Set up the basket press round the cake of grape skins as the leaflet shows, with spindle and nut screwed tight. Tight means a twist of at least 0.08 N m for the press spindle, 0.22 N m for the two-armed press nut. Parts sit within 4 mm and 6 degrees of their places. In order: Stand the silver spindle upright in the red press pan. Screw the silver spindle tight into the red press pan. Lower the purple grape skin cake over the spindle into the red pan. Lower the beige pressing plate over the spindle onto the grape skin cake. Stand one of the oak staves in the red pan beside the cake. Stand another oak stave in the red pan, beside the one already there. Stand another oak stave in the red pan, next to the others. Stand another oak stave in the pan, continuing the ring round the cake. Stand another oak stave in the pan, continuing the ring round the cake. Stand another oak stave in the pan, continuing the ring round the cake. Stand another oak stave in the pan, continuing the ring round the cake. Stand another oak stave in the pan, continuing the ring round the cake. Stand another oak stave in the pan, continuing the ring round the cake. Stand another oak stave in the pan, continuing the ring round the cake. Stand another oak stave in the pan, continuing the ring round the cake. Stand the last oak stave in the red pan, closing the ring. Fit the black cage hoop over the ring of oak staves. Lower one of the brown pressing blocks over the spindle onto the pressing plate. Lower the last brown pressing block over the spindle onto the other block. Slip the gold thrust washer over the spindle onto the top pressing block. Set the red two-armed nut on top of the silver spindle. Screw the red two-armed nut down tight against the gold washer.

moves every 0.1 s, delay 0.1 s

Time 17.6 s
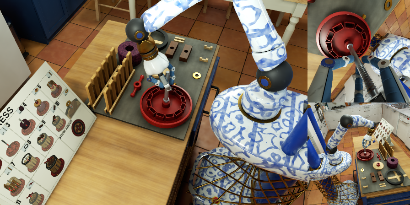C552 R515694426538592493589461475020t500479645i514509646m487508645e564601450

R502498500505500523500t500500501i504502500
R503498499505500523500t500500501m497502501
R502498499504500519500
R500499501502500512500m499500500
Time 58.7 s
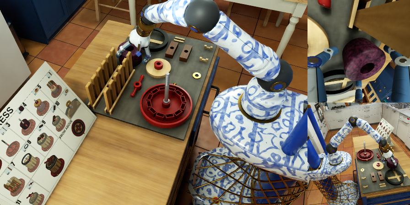C552 R479715496469593521422462551125t500433647i564537647m438536647e536617422

Rt500498500i497498500m504498500
Ri497498500m504498500
Ri500500499m499500500
Rt500507501i492495502m509495502
Rt500518501i478488502m522487501
Rt500528500i464480499m536479498
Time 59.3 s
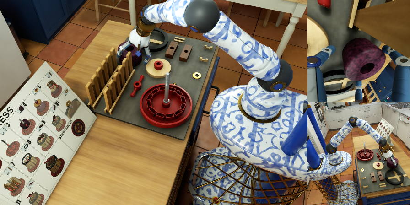C552 R479715496469593521422462551119t500434647i560534647m442534647e536617422

R501500500t500525499i461479497m539479496
Ri462482497
Rt500512499
Ri461483497
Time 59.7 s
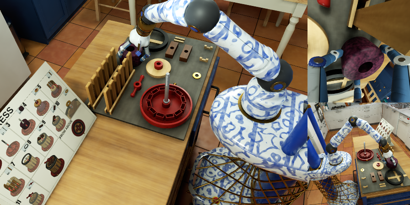C552 R479715496469593521422462551103t500450648i559529647m443527647e536616422

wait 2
Ri461484497
hold
Re502497504
Re509491512
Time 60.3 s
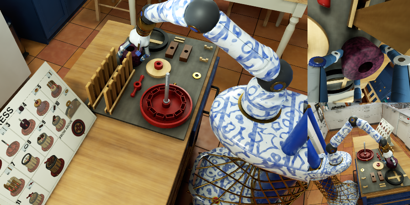C552 R479715496469593521422463551103t500451648i559529647m443527647e536616423

Re514487519
R501501500m539485496e515488521
Re515489521
R500499500e514491519
